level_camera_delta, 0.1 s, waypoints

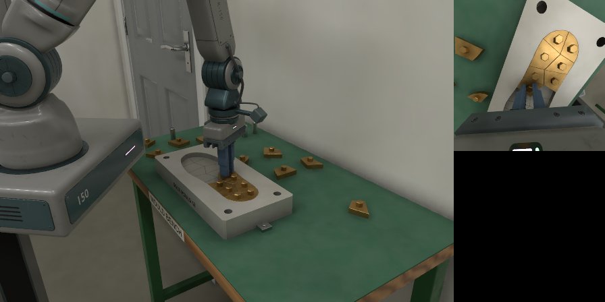R -16 395 793, 0 100 0, -49 0 -87, 12. Base. Camera 1231, -2 40 92, 100 4 0

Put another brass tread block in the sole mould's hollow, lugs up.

R500500500500499500488 B500500500
